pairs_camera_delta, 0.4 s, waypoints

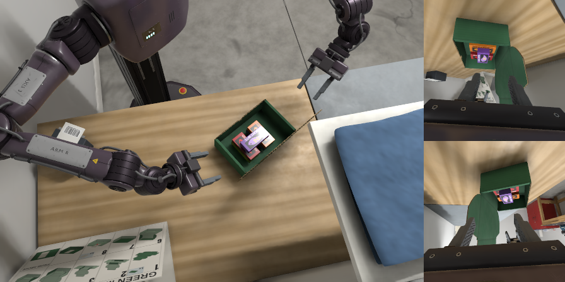R -5 74 882, 69 -11 71, -45 -84 31, 70. L 308 -160 966, -50 77 40, 73 62 -28, 51. Base. Camera 1054, 1 -33 -94

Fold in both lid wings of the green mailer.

R: position x=+43 y=+29 z=-19 rotation rx=-1.0 ry=+5.9 rz=-16.2 | L: position x=+48 y=+19 z=-16 rotation rx=-9.5 ry=-1.3 rz=+8.4 | base forward=+0 left=+0 turn_left=+0.0
